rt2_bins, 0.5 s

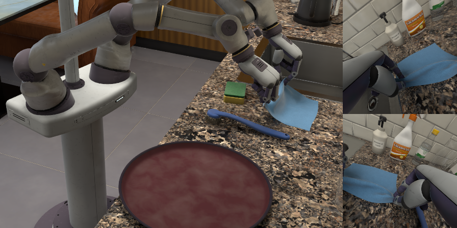R 713 84 64, 3 23 -97, 100 -7 1, 0, tips 17 40 138, 23 54 138, 5 35 93, -11 28 71. L 696 246 61, 0 -10 -99, -96 -28 2, 0, tips 18 -45 135, 23 -60 136, 6 -32 80, -11 -28 71. Camera 1149 -1034 694, -49 71 -51, 81 59 4

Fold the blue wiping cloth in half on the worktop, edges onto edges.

0 95 121 191 127 131 128 255 128 128 128 128 128 128 128 127 126 128 128 128 95 119 179 128 127 128 255 128 128 128 128 128 128 128 128 128 128 128 128
